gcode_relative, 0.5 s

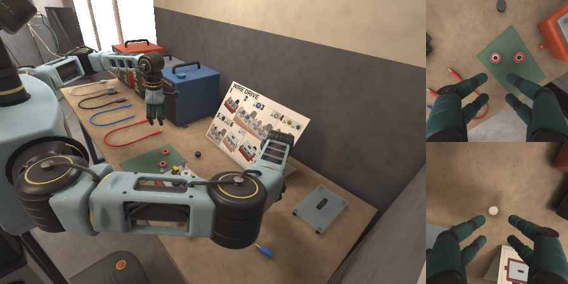R 572 -317 892, 7 3 -100, -30 95 1, 34, tips 19 -25 131, 19 25 131, -19 25 131, -19 -25 131. L 439 150 1002, 0 0 -100, -64 -77 0, 28, tips 19 22 131, 19 -22 131, -19 -21 131, -19 22 131. Base. Camera 92 -562 1456, 55 60 -58, 76 -65 6

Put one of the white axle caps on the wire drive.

T1 G91 G1 X1.4 Y-0.2 Z-2.0 A0.0 B-0.1 C-0.2 S33.7
T2 G91 G1 X0.0 Y0.0 Z0.0 A0.0 B0.0 C0.0 S28.1
